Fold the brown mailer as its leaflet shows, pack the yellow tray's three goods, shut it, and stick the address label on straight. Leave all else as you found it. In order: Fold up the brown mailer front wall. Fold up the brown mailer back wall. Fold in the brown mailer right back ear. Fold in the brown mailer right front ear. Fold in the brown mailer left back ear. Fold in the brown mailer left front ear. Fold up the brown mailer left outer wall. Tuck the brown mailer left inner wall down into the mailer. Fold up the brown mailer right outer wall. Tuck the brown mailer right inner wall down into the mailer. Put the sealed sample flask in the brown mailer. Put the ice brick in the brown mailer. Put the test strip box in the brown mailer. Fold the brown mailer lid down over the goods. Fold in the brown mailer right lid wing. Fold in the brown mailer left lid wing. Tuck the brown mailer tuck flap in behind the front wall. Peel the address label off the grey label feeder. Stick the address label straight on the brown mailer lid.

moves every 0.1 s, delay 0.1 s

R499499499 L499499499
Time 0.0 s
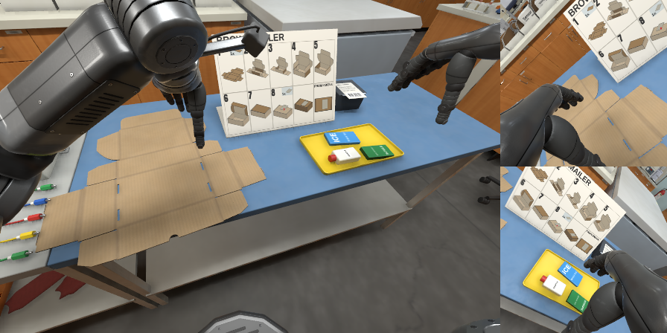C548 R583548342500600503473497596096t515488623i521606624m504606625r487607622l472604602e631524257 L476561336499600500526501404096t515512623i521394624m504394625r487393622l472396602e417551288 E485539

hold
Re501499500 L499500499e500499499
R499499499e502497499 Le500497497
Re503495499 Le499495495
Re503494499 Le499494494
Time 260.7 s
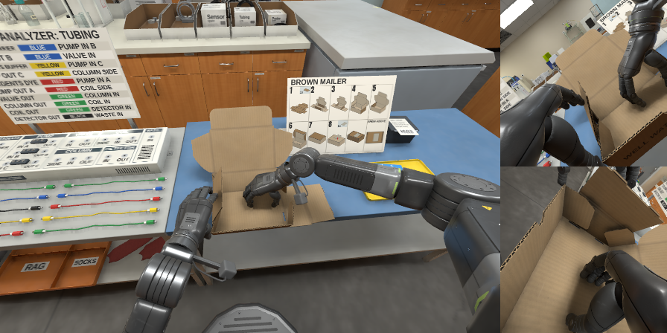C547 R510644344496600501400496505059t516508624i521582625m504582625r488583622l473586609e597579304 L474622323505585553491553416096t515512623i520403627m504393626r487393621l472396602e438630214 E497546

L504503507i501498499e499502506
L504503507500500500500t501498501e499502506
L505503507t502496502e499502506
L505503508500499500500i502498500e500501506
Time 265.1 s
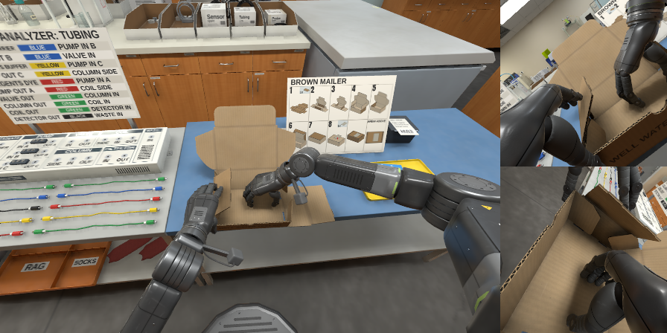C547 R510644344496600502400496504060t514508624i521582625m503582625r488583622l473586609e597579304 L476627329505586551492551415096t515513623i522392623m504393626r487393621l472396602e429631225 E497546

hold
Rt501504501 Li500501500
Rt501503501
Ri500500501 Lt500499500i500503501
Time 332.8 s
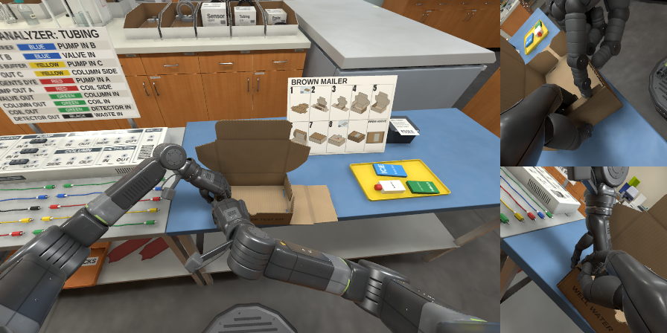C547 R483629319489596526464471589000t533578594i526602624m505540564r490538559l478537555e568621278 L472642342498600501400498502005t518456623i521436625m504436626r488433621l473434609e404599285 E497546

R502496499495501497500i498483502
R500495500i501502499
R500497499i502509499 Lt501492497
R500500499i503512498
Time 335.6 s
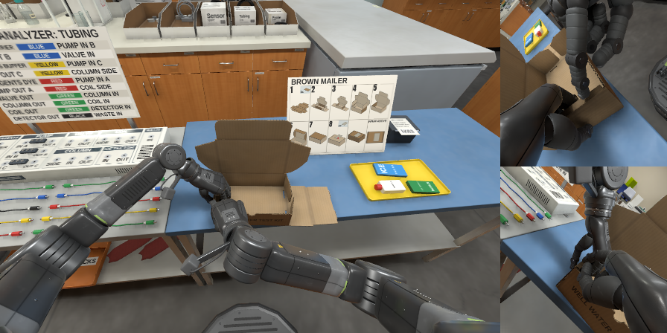C547 R482630318489595529465469589000t533578595i529610621m505540564r490538559l478537555e568622277 L472642342498600500400498502005t517457623i521437625m504436626r488433621l473434609e404599284 E497546

R501503500
R502503500
R502503500
R501503500i499498501
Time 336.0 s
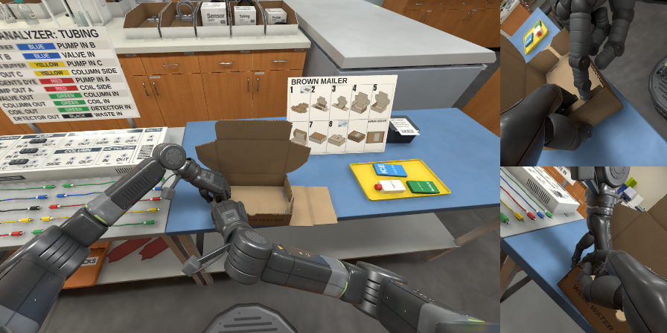C547 R482631318489595529465469589000t533578595i529611621m505540564r490538559l478537555e568622276 L472642342498600501400498502005t517457623i521437625m504436626r488433621l473434609e404599284 E497546

R501503500
Ri499497501
Ri499496501
Lt499492497m500503499
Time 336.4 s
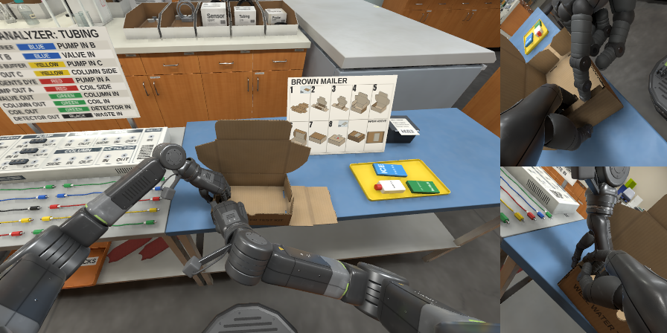C547 R482631319489595530465468588000t533578595i529612621m505540564r490538559l478537555e569622276 L472642342498600501400498502005t516457623i521437625m504436625r488433621l473434609e404599284 E497546

Ri499495502
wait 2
Ri499495502 Lt500494497m500502499
R502504499498500500500i499494502 Lt499495498i500504499
R502505499498500501500 Lt499496498
R502506499498500501500 Lt499496499l500499501
R502506500498499501500i498492503 Li500503499
R503507500497499501500 Lm500501500
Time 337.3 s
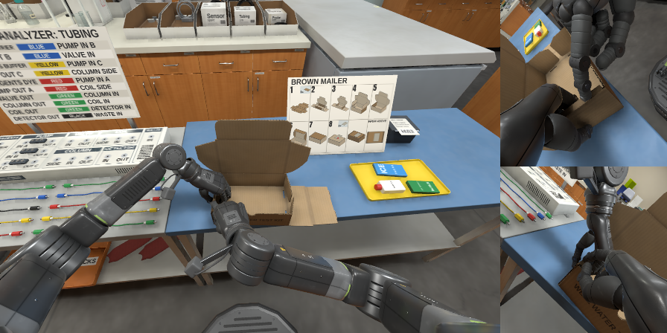C547 R482632318486595529466468588000t533578595i530613620m505540564r490538559l478537555e570623275 L472642342498600501400498502006t516457623i521437625m504436625r488433621l472434609e404599284 E497546

R503508499 Lt500496499l500501500
R503509499497500500500i498491504
R503509500497500500500
R503510500496500500500i497488505 Ll500501500
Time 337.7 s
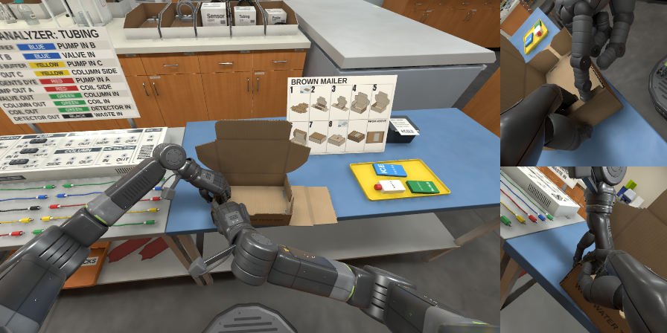C547 R482633318483594529465467588000t533578595i530615619m505540564r490538559l478537555e572623274 L472642342498600501400498502006t516457623i521437625m504436625r488433621l472434609e404599285 E497546

R503511500496500500500i497486505
R503512500496500500500i496484506 Ll500501500
R503512500i496483506 Ll500501500
R504513500495500499500
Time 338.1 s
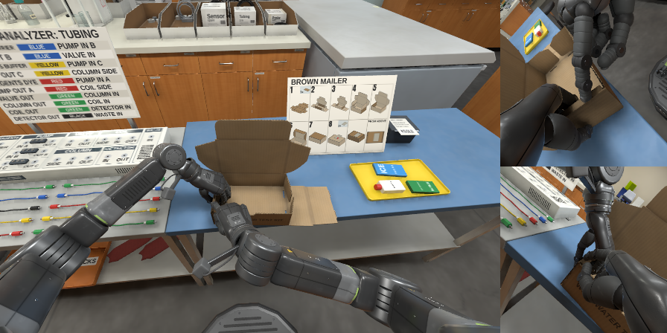C547 R482633318480594528466466588000t533578595i530616619m505540564r490538559l478537555e574623273 L472642342498600501400498502006t516457623i521437625m504436625r488433621l472435609e404599285 E497546

R504514501495500499500i496481506
R504515500495500499500
R504516500494500499500i495480507e504498501
R504516500i494477508
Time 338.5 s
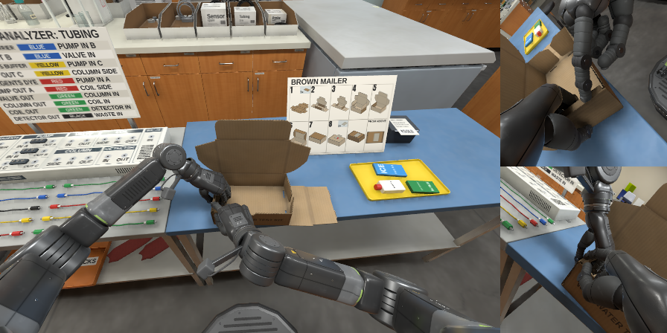C547 R482634318476593528466464587000t533578595i531618618m505540564r490538559l478537555e577623272 L472642342498600501400498502006t516457623i521436625m504436625r488433621l472436609e404599285 E497546

R504517501494500498500i494475508
R504518501i493474509
R504518501493501498500i493473509
R505520501i492471509
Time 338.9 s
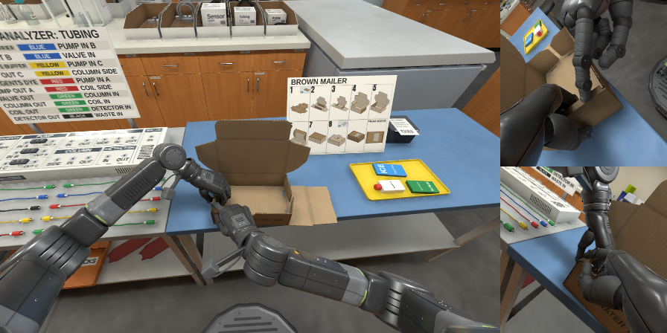C547 R482635319472592528466463586000t533578595i532619617m505540564r490538559l478537555e579622271 L472642342498600501400498502006t516457623i521436625m504436626r488433621l472436609e404599285 E497546

R505521501492501497500i492468509
R505522501492500496500i491467509
R505522501492501496500i491465509
Ri490465510
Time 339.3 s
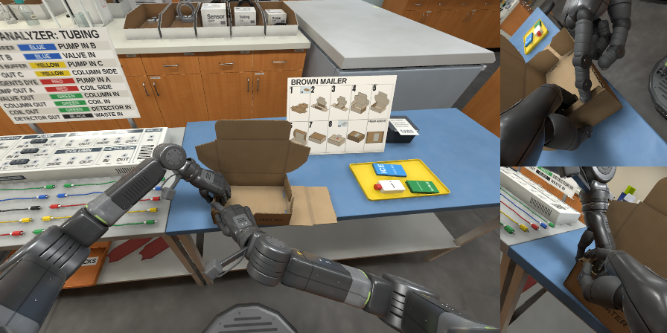C547 R483635319469591528466462586000t533578595i532619617m505540564r490538559l478537555e581622271 L472642342498600501400497502006t515457623i521436625m504436626r488433621l472436609e404599285 E497546

Ri490463510
Ri489462510
Ri489461510
hold
Ri489460509
hold
Ri489460509
Ri488460509 Lt501497499i500502500l500501500
Lt500499500i500501500m500501500
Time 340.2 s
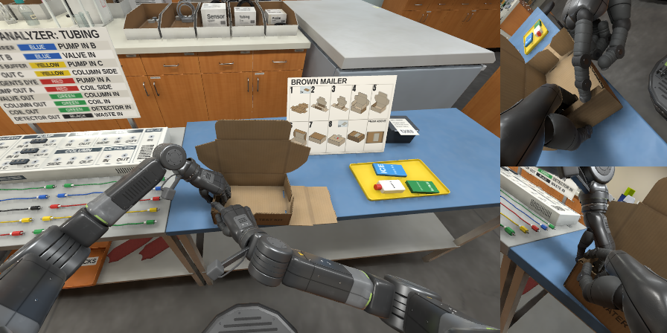C547 R482635319468590528466461586000t533578595i531618617m505540564r490538559l478537555e581622270 L472642342498600501400498502007t515457623i521436625m504436626r488433621l472436609e404599285 E497546

Lt500501500i500499500m500499500l500499500
Lt500502500m500498500r500498500l500498500
Li500499500r500499500l500497500
R506521500491502494500 L500501502r500501500l500499500
Lt500502500i500498500m500498500r500501500l500498500
Lt500511501i500495500m500496500r500498500l500496500
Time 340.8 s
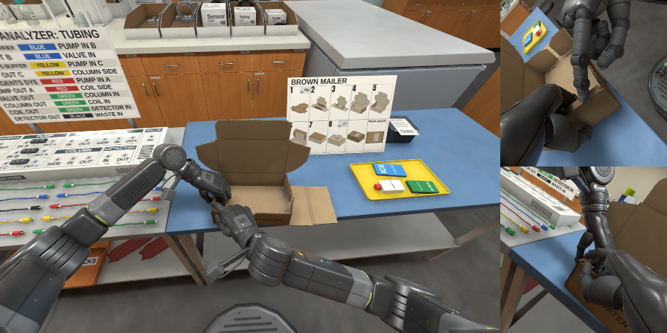C547 R482635319468590528466461586000t533578595i530619617m505540564r490538559l478537555e581622270 L472643342497600500400497502011t515460623i521433626m504433626r488433621l472434610e404600285 E497546

Lt500512501i500494500
Lt500510501i500497500m500499500r500499501
Li500501500m500502500r500502501l501500500
Lt500503500i500504500m500503500
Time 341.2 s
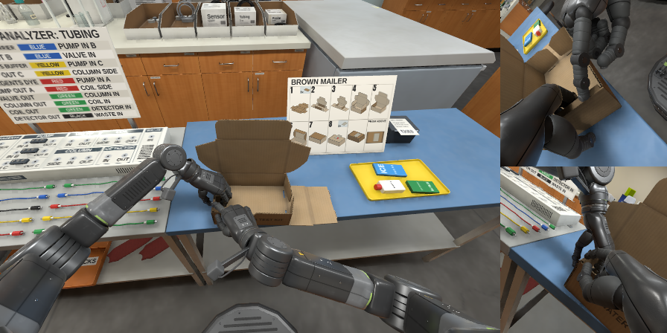C547 R482635319468590528466461586000t533578595i530619617m505540564r490538559l478537555e581622270 L472643342497600500400497502026t515471624i521429626m504430626r488431621l472430609e405600285 E497546

Li500504500r500501500
hold
hold
hold
Ri489460509
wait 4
L501501503
L502501504
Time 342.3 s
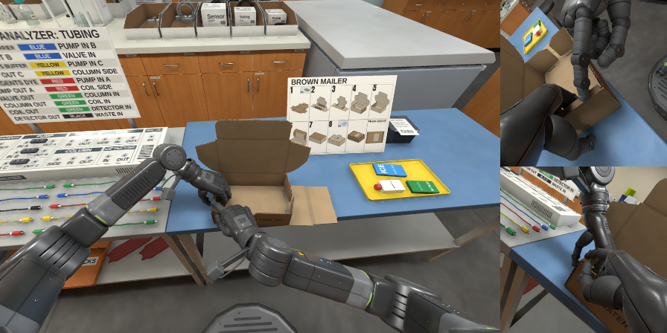C547 R482635319468590528466461586000t533578595i530619617m505540564r490538559l478537555e581622270 L472643342497600500400497502025t515473624i521433626m504433626r488433622l473431609e405600285 E497546

hold
Ri490460509 L501501502
hold
hold
R506520501
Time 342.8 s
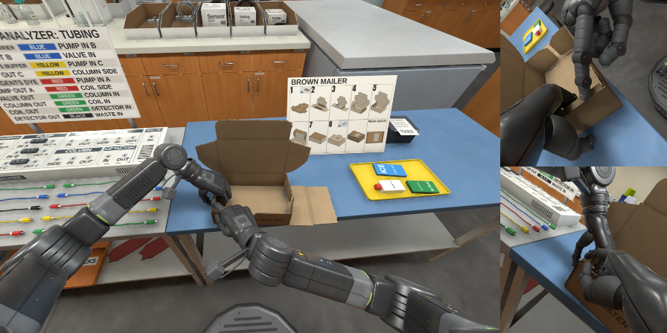C547 R482635319468590528466461586000t533578595i530619617m505540564r490538559l478537555e581622270 L472643343497600500400497502025t515473624i521433626m504433626r488433622l473431609e405600285 E497546

R506519501
R506518501
R506517501
R506516501
R505516501
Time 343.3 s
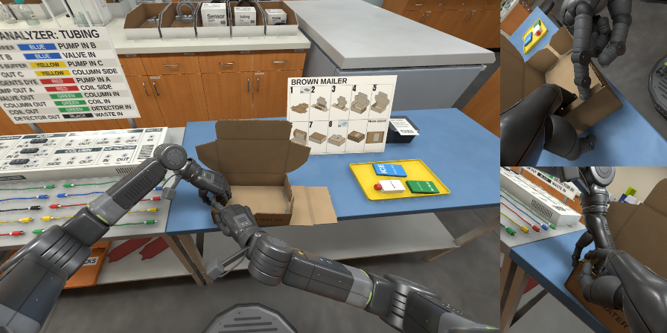C547 R482635319468591528466462586000t533578595i529617618m505540564r490538559l478537555e581622271 L472643343497600500400497502025t515473624i521433626m504433626r488433622l473431609e405600285 E497546

R505515501
R505515501i491464507
R505514501i491464507
R505514500
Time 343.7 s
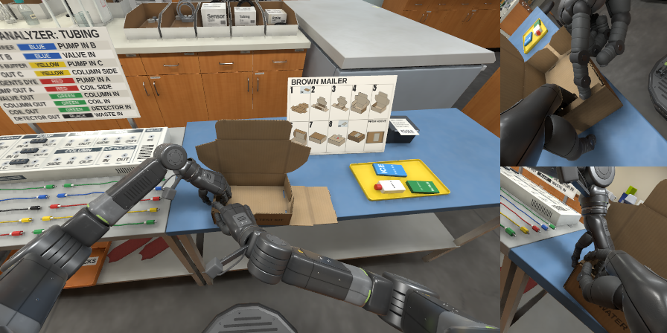C547 R482634319469591527466463586000t533578595i529614619m505540564r490538559l478537555e580622271 L472643343497600500400497502025t515473624i521433626m504433626r488433622l473431609e405600285 E497546

R505513500
R505512500
R505512500
R505511500i492467506
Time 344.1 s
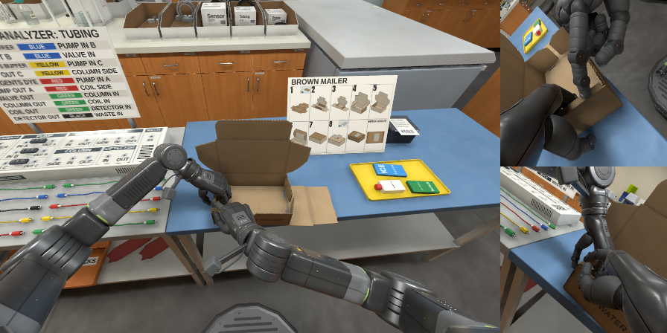C547 R482633319470592526466464587000t533578595i528612620m505540564r490538559l478537555e579622272 L472643343497600500400497502025t515473624i521433626m504433626r488433622l473431609e405600285 E497546

R505510499i493467506
R505510499i493467506
R505510499
R505510499i494470505 Lm500501499
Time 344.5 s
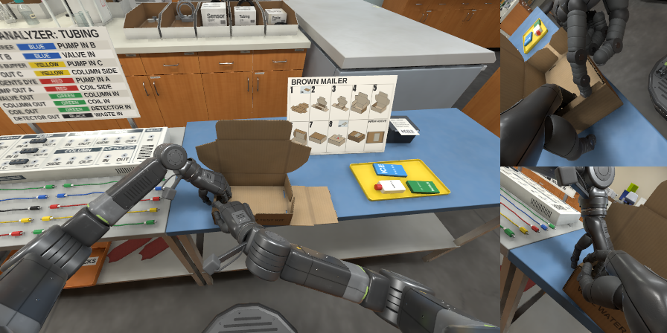C547 R482632319470592526466465587000t533578595i527609621m505540564r490538559l478537555e579622272 L472643342497600500400497502026t515473624i521432626m504432626r488433622l473431609e405600285 E497546

R504509499
R504509499 Li500502499m501501499
R504508499i494473504
R504507499i495475504 Lm501502499
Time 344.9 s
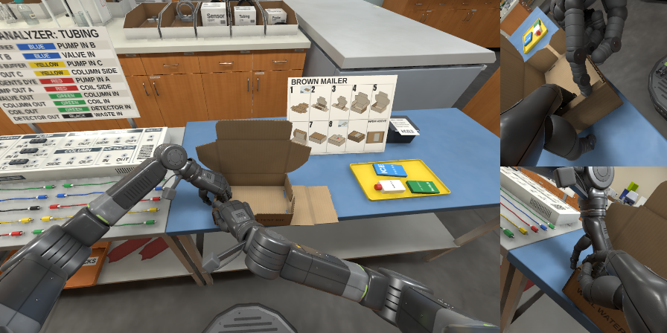C547 R482632319471592525466465587000t533578595i527607622m505540564r490538559l478537555e578622273 L472643342497600500400497502026t515473624i521432626m504432625r488432622l473431609e405600285 E497546

R504507499
R503506499 Li500503500m500502500
R503505498
R503505498i496478503 Lm499502500
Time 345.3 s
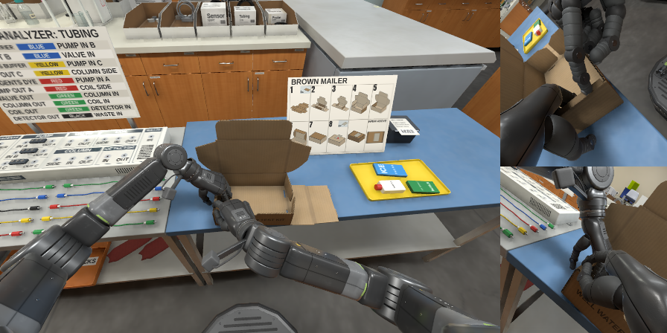C547 R482631319471593524466466588000t533578595i527603624m505540564r490538559l478537555e577622273 L472643342497600500400497502025t515473624i521432625m505433625r488432622l473431609e405600285 E497546

R502505498i496482503
R502505499i497484502
Ri497486502
R502505499i497487502
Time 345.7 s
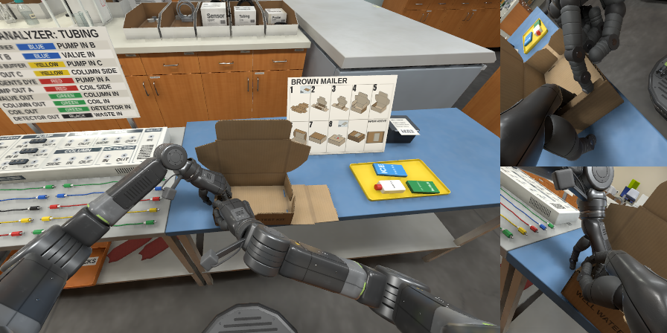C547 R482631319472593524466467588000t533578595i527601624m505540564r490538559l478537555e577622274 L472643342497600500400497502025t515473624i521433626m504433625r488432622l473431609e405600285 E497546

Ri497489502 Li499503499
hold
Ri498491502
Ri498492502
Ri498493501
Ri499494501
Ri499495501
Ri499493502 L501499500i500503500
Ri498494502 L504498500
Ri498495502 L506497501t500498500i500502500r500505500l500504500
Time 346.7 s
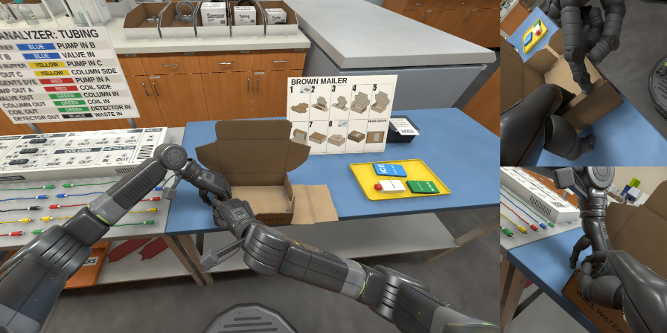C547 R482631319472593523466468588000t533578595i528604623m505540564r490538559l478537555e577621274 L472643342497600500400497502025t515473624i521433625m504433625r488432622l473431609e405600285 E497546

Ri499496501 L505496501i500501500r500506500l500506500
Ri499499500 L504496500t500497500m500501500r500503500l500503500
L503497500i500501500
L503498500t500499500i500503500m500502500
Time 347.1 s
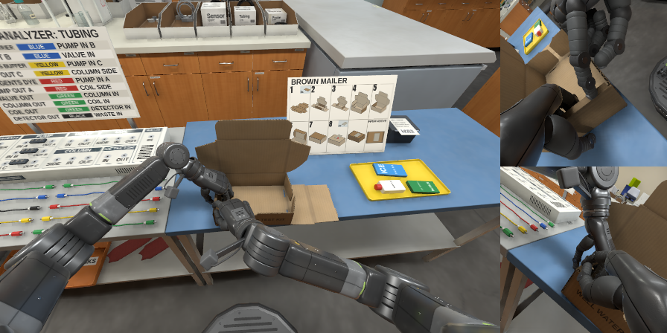C547 R482631319472593523466468588000t533578595i528605623m505540564r490538559l478537555e577622274 L474642343497600500400497502021t515471624i521435626m504435625r488437622l473435610e406599286 E497546

Ri499499500 Lt500498500m500501500
Ri499500500
Lt500499500
Lm500501500
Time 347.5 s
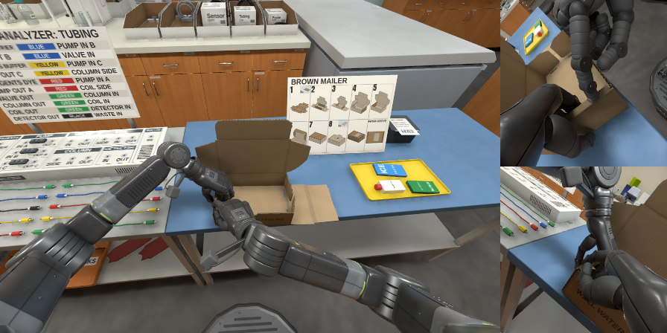C547 R482631319473593523466469589000t533578595i528607622m505540564r490538559l478537555e577622274 L475642343497600500400497502017t515469624i521438626m504436625r488436622l473435610e406599286 E497546

Ri499500500
Ri500501500
hold
Ri500501500
hold
Ri499500500
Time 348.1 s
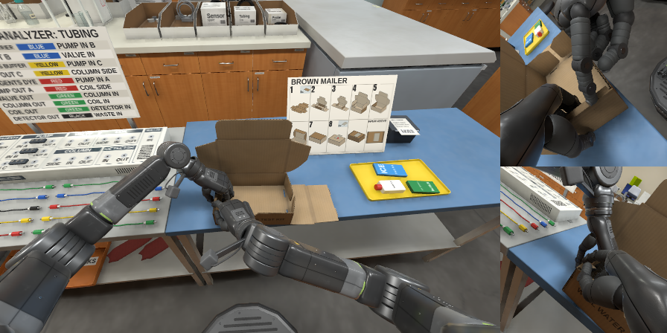C547 R482632319473594522466469589000t533578595i529610621m505540564r490538559l478537555e577622274 L475642343497600500400497502016t515469624i521438626m504437625r488436622l473435610e406599286 E497546

L500499499
L500499498
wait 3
R501499500
R501498500i499499501
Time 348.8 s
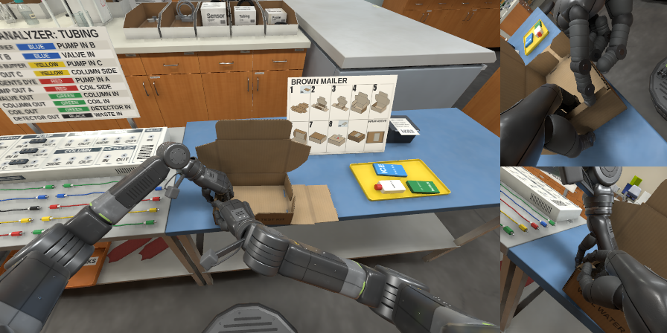C547 R482632319473594522466469589000t533578595i529610621m505540564r490538559l478537555e577622274 L474642342497600500400497502016t515469624i521438626m504437625r488436622l473435610e406599285 E497546

R501497500
R501497500
R501497499i499500500
R501496499
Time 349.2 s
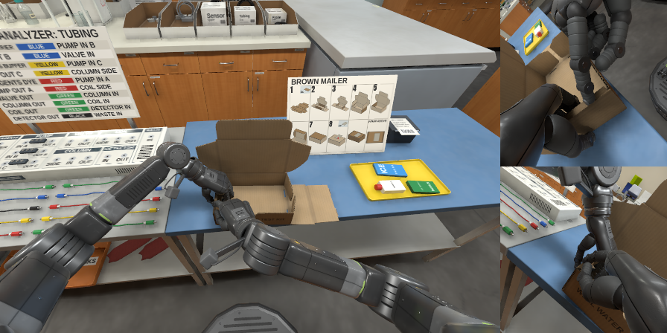C547 R483631319473594522466470589000t533578595i528610622m505540564r490538559l478537555e576621274 L475642342497600500400497502016t515469624i521438626m504437625r488436622l473435610e406599285 E497546

R501496499i500499500
R501495500i501500500
R500496499e500497505
R500496499e500497505
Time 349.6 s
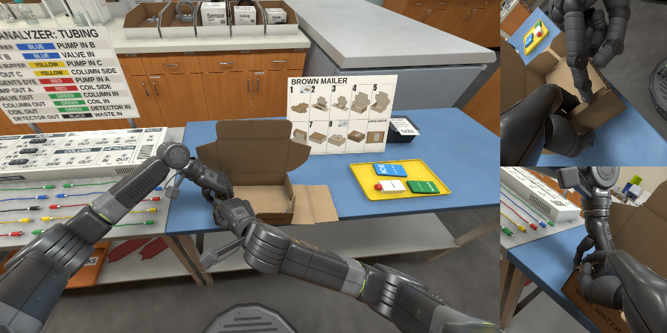C547 R483630319473594522466470589000t533578595i528610622m505540564r490538559l478537555e576621274 L475642342497600500400497502016t515469624i521438626m504437625r488436622l473435610e406599285 E497546

R501497499e500498503
R501497499e499500500
R501496499
hold
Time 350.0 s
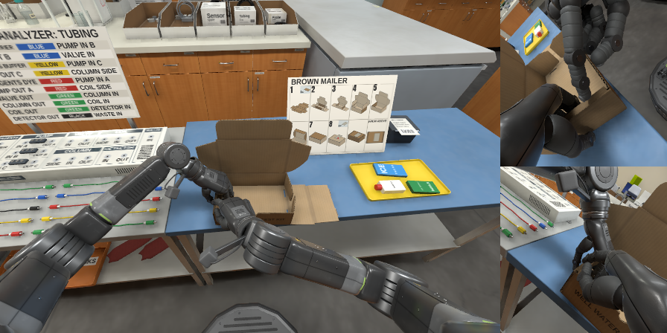C547 R483628318473594522466470589000t533578595i529610622m505540564r490538559l478537555e576621276 L475642342497600500400497502016t515469624i521438626m504437625r488436622l473435610e406599285 E497546

R501498500
hold
hold
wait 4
R510499501499495499500
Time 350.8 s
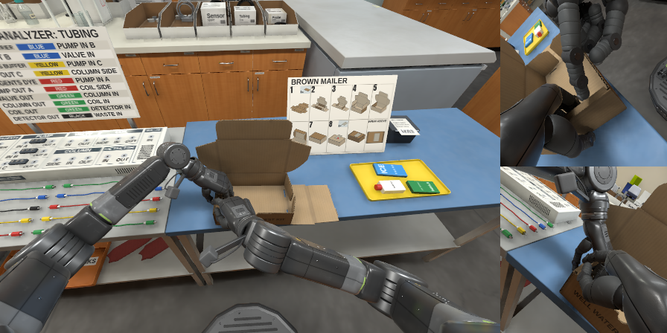C547 R483628319473594522466470589000t533578595i529610622m505540564r490538559l478537555e576621276 L475642342497600500400497502016t515469624i521438626m504437625r488436622l473435610e406599285 E497546

R519498503498491499500
R526497504498488499500
R526497503498488499500
R526497504498488499500
